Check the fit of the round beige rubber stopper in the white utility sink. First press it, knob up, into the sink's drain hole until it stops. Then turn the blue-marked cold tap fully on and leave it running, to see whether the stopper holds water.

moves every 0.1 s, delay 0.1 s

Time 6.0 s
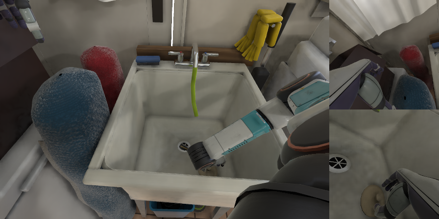C545 R550664330505599491575503566044t515518622i521579623m504576623r488577620l472581607e587561324 L429527343500600500565500424093t515510622i521397619m504395623r487394619l472398598e415531267

Rt500502500
R501502499t500504500i500498500m500497500r500496500l500496501
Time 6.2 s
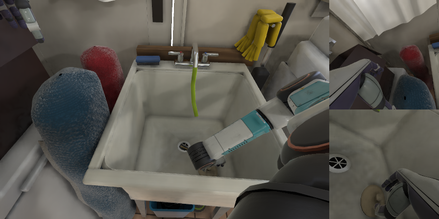C545 R550664330505599491575503566044t515517622i521576623m504576623r488577620l472578607e587561324 L429527343500600500565500424093t515510622i521397619m504395623r487394619l472398598e415531267

R502509499t500501500i500497500l501491501
R502513498t500503500i500494500m500495500r500494500l501489501
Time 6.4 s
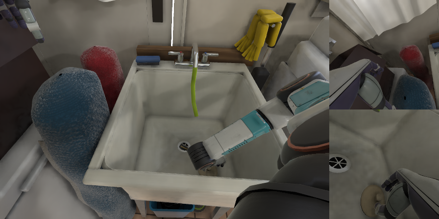C545 R550664330505599491575503566041t515519622i521575623m504575623r488576620l472577607e587561324 L429527343500600500565500424093t515510622i521397619m504395623r487394619l472398598e415531267

R500511498t500505500i500494500m500495500r500494500l500494500
R500506500i500494500m500495500r500494500l500497500
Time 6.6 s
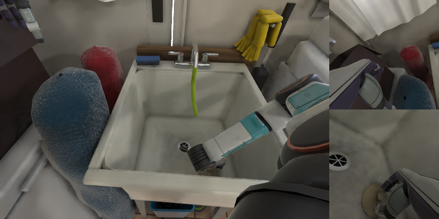C545 R550668329505599490575503566035t515521622i521571623m504571623r488571620l473568608e586564323 L429527343500600500565500424093t515510622i521397619m504395623r487394619l472398598e415531267

R500503500t500505500i500494500m500495500r500494500
Rt500505500i500494500m500495500r500494500l500496500
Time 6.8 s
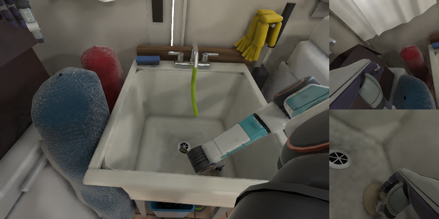C545 R550669330505599491575503566029t515524622i521567623m504568623r488567620l472567608e586564323 L429527343500600500565500424093t515510622i521397619m504395623r487394619l472398598e415531267

Rt500505500i500494499m500495500r500494500l500494500
Rt500505500i500494499m500495500r500494500l500494500
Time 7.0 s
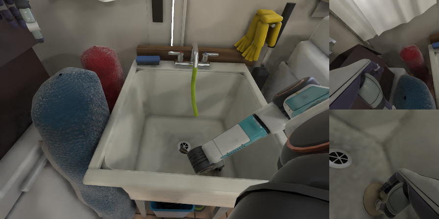C545 R550669329505599491575503566024t515526622i521565623m504566623r488564620l472566608e586564323 L429527343500600500565500424093t515510622i521397619m504395623r487394619l472398598e415531267

Rt500505500m500495500r500494500l500494500
Rt500505500i500498500m500495500r500494500l500493499
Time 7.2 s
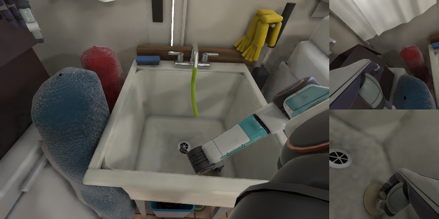C545 R550669329505599491575503566018t515529622i521561622m504563623r488561620l472562608e586564323 L429527343500600500565500424093t515510622i521397619m504395623r487394619l472398598e415531267

Rt500501500i500503501m500495500r500494500l500493499
Rm500495500r500495500
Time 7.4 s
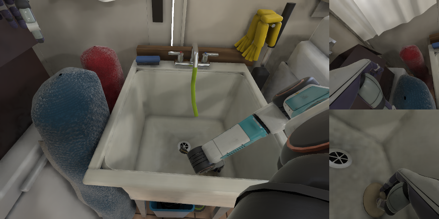C545 R550669329505599491575503566014t515531623i521560622m504559623r488556620l472557607e586564323 L429527343500600500565500424093t515510622i521397619m504395623r487394619l472398598e415531267

Rt500505498i500498499m500499499r500499499l501500500
Rt500511497i500494499m500499499
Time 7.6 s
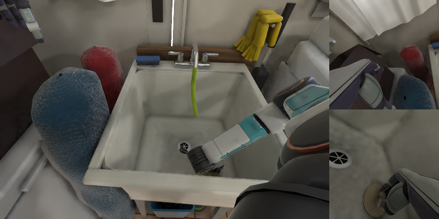C545 R550669330505599491575503566015t515530623i521562623m504558624r488553620l472554607e586564323 L429527343500600500565500424093t515510622i521397619m504395623r487394619l472398598e415531267

R499497501t500509498i500495499
R498493502m500497498e498495504
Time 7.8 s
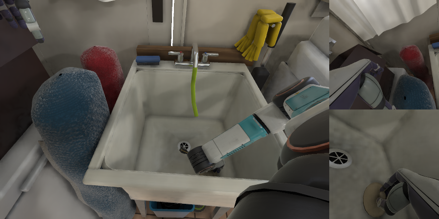C545 R550669330505599491575503566012t515532622i521560622m504559623r488553619l473555607e586564323 L429527343500600500565500424093t515510622i521397619m504395623r487394619l472398598e415531267

R494489507t501507498i499495499m500496498
R488487514500499500500t501508497
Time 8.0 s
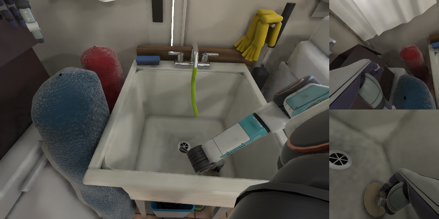C545 R550668330505599491575502566012t515533622i521560622m504559623r488554619l473555607e585563325 L429528343500600500565500424093t515510622i521397619m504395623r487394619l472398598e415531267

R483488521500497500500t501509497
R479489528500496500500
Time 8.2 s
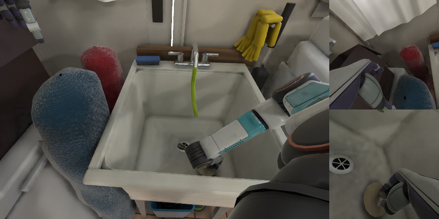C545 R546665334505599491574503567011t515533622i521560622m504559623r488554619l473555607e584562326 L429528343500600500565500424093t515510622i521397619m504395623r487394619l472398598e415532267

R477492531500497500500
R475494533500497500500
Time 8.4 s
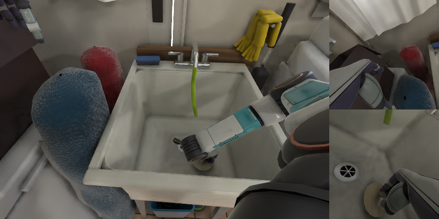C545 R541663341505599491572503569011t515533622i521560622m504559623r488554619l473555607e582562327 L429528343500600500565500424093t515510622i521397619m504395623r487394619l472398598e415532267

R476496532500496500500
R476498531501496500500e481504508
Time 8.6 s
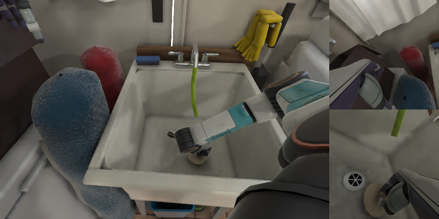C545 R537662347506599491571503571011t515533622i521560622m504559623r488554619l473555607e580563328 L429528343500600500565500424093t515510622i521397619m504395623r487394619l472398598e415532267

R477500529501497500500
R479503525500497500500i500495499
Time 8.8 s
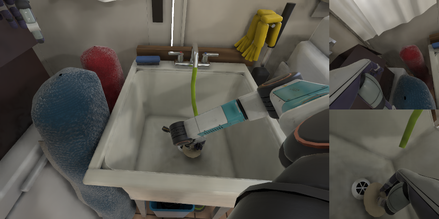C545 R531662355506599491568502573011t515533622i521560622m504559623r488554619l473555607e573565331 L429528343500600500565500424093t515510622i521397619m504395623r487394619l472398598e415532267

R485504517t501510497m501496499
R493502508t501511496i500494498m501495498
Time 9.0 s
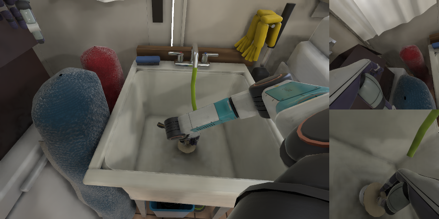C545 R527663359506599491567502574011t515533622i521560622m504559623r488554619l473555607e571566331 L429528343500600500565500424093t515510622i521397619m504395623r487394619l472398598e415532267

Rt501510497i500495499
Rt500508497i500496499m500496498
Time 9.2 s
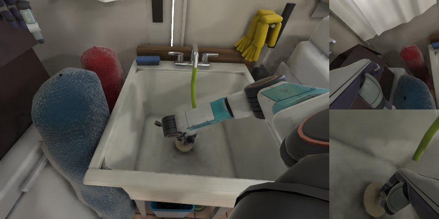C545 R525663362506599491567503575011t515533622i521559622m504559623r488554619l473555607e570567331 L429528343500600500565500424093t515510622i521397619m504395623r487394619l472398598e415532267

R501499499
R501502499t501511496i499493498m500495498
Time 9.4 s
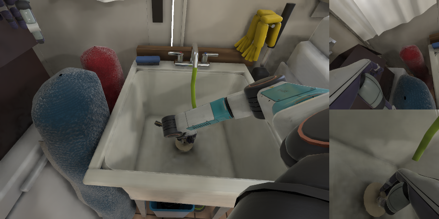C545 R525663362506599491567503575011t515533622i521560622m504559623r488554619l473555607e570567331 L429528343500600500565500424093t515510622i521397619m504395623r487394619l472398598e415532267

R500507500t501513496
R500511501t502514496i499492498m500494498r500499500
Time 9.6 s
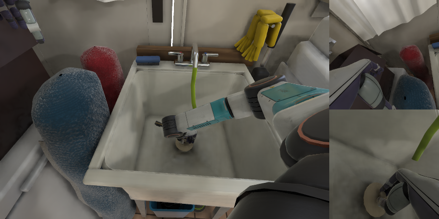C545 R526664362506599491567502575011t515533622i521559622m504559623r488554619l473555607e569568331 L429528343500600500565500424093t515510622i521397619m504395623r487394619l472398598e415532267

R500510500l499499500
R501507499
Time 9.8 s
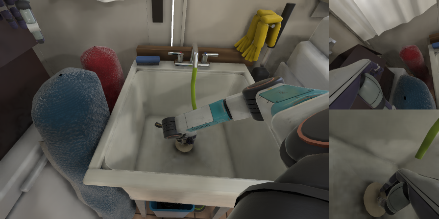C545 R525666362506599491567503575010t515534622i521560622m504559623r488554619l473555607e568569331 L429528343500600500565500424093t515510622i521397619m504395623r487394619l472398598e415532267

R500505499t501512495i500493498
R500504499
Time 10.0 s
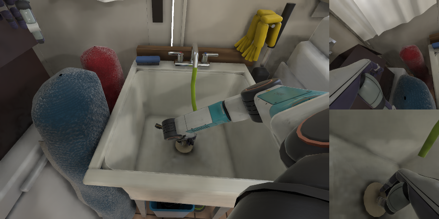C545 R526668362506599491567502575010t515533622i521559622m503558623r488553619l472555607e568569330 L429528343500600500565500424093t515510622i521397619m504395623r487394619l472398598e415532267

R500503499
R500503499
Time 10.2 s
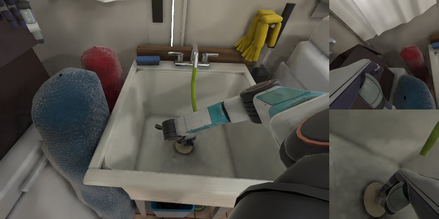C545 R526669362506599491567502575010t515533622i521559622m503558623r488553619l472554607e567570330 L429528343500600500565500424093t515510622i521397619m504395623r487394619l472398598e415532267

Rt501515495i499493498
Rt502516495i499492498m501494498
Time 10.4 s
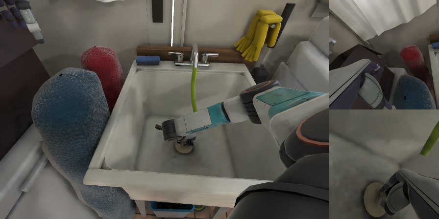C545 R525669362506599492567502575009t515534621i521558622m503558623r488553619l472554607e567570330 L429528343500600500565500424093t515510622i521397619m504395623r487394619l472398598e415532267

Rt502518494i499491497m501493497
Rt502517494
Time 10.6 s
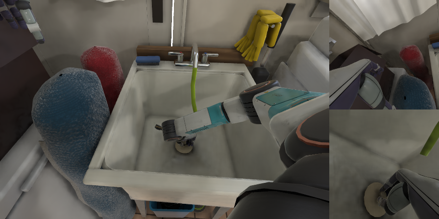C545 R525669362506599492567502575009t515534622i521559622m504558623r488553619l472554607e567570330 L429528343500600500565500424093t515510622i521397619m504395623r487394619l472398598e415532267

Rt501509497i500495499m500496498
R501501499t500501500i500499500m500499500
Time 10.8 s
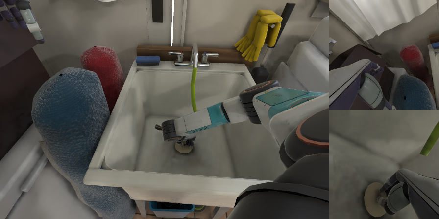C545 R525669362506599491567502575009t515534622i521559622m504558623r488553619l472554607e567570330 L429528343500600500565500424093t515510622i521397619m504395623r487394619l472398598e415532267

R501500500t500499500i499500500m500501500r500501500l500501500
R501499500t500499500i499500500
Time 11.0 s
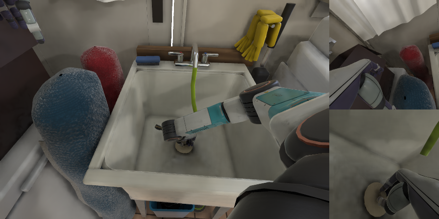C545 R525669362506599491567502575011t515533622i521560622m503559623r488553619l472554607e567570330 L429528343500600500565500424093t515510622i521397619m504395623r487394619l472398598e415532267

R500497500t500499499i500501500m500501499r500502500l500502500
R500497499i500501500m500501499r500502500l500502500
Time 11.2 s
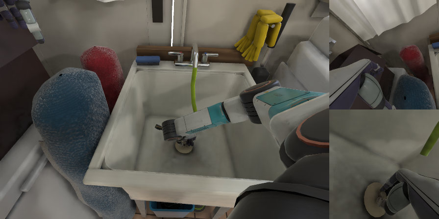C545 R526669362506599491567502575013t515532622i521560622m504559623r488554619l472555607e568570330 L429528343500600500565500424093t515510622i521397619m504395623r487394619l472398598e415532267

R500496499t500496500i500505501m500505500r500505500l500505501
R500495500t500493500i500510500m500511500r500511500l500510501
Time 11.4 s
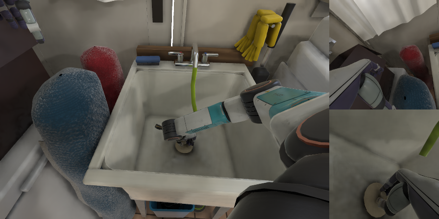C545 R525669362506599491567502575014t515531621i521561622m503560623r488555619l472556607e568570330 L429528343500600500565500424093t515510622i521397619m504395623r487394619l472398598e415532267

R500492500t500490500i500511500m500512500r500515500l500515500
R500488499500499500500t500489500i500511500m500511500r500517500l500513500
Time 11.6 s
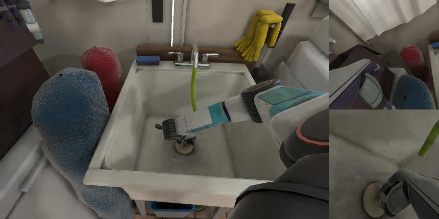C545 R525667362506599491567502575025t515527622i521567623m503567623r488562619l472563608e568569330 L429528343500600500565500424093t515510622i521397619m504395623r487394619l472398598e415532267

R499481498t500489500i500510499m500510500r500515500l501511499
R499472497501498500500t500491500i500509499m501509500r500512500l501512498e510483505
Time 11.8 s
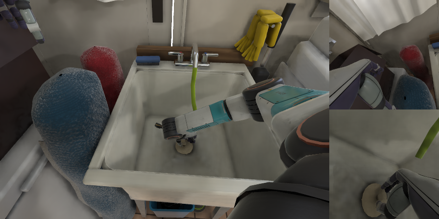C545 R525664361506599491566502575039t515520622i521574624m503574623r488573619l472572608e570567331 L429528343500600500565500424093t515510622i521397619m504395623r487394619l472398598e415532267

R500463496501495500500
R502456495500493500500t500498500l500506499
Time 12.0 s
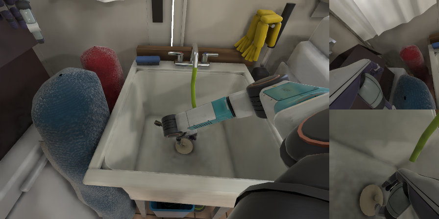C545 R525659361506599492565502576048t515516622i521578624m504579623r488579619l472577607e571565332 L429528343500600500565500424093t515510622i521397619m504395623r487394619l472398598e415532267

R505452496501493501500m500501500
R509450501501492501500l500501500
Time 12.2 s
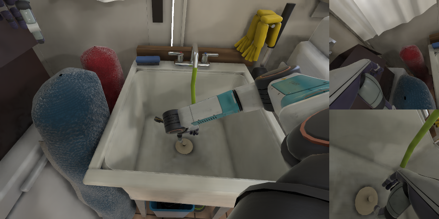C545 R526650360507600493561502579053t515513621i521581623m504581623r487582619l473582606e576559332 L429528343500600500565500424093t515510622i521397619m504395623r487394619l472398598e415532267

R513451507501492501500l500501500
R516454514501492501500
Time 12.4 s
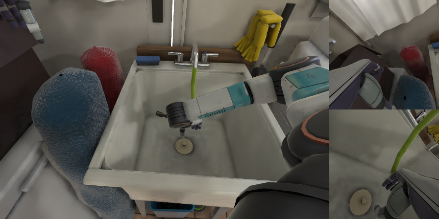C545 R527638360506600495556501583053t515514622i521581623m504582623r487582619l472583606e582552332 L429528343500600500565500424093t515510622i521397619m504395623r487394619l472398598e415532267

R518456518501493501500
R518457521501494501500
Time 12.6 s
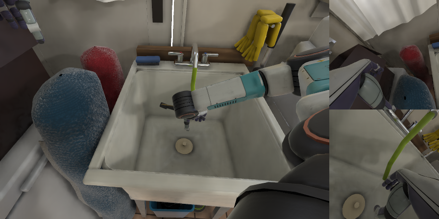C545 R532626364505600496550501587053t515514622i521581623m504582623r487582619l472583606e591541329 L429528343500600500565500424093t515510622i521397619m504395623r487394619l472398598e415532267

R519459524501494501500
R520460527501494501500
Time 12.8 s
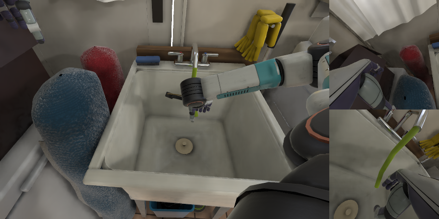C545 R535619368505600497547500588053t515514622i521581623m504582623r487582619l472583606e594538327 L429528343500600500565500424093t515510622i521397619m504395623r487394619l472398598e415532267

R520461529501494501500
R520463529501495501500
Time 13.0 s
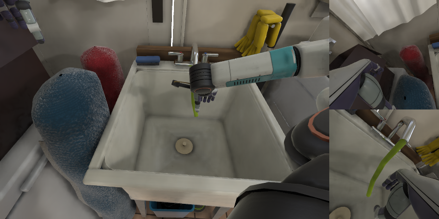C545 R539610374504600498542500591053t515514622i521581623m504582623r487582619l472583606e598532324 L429528343500600500565500424093t515510622i521397619m504395623r487394619l472398598e415532267

R520464530501496501500
R519465532501496501500
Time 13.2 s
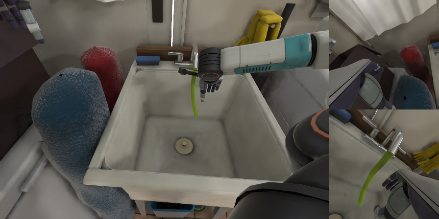C545 R544601381504600499539500592053t515514622i521581623m504582623r488582619l472583606e601527321 L429528343500600500565500424093t515510622i521397619m504395623r487394619l472398598e415532267

R517466534501496501500
R516468535501496501500
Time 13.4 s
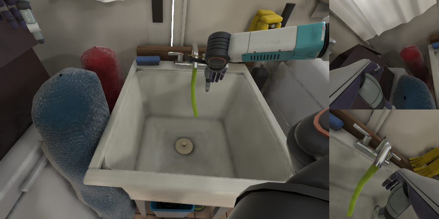C545 R548594388503600499535500593053t515514622i521581623m504582623r487582619l472583606e603524319 L429528343500600500565500424093t515510622i521397619m504395623r487394619l472398598e415532267

R515469537501496501500
R515470538502496501500
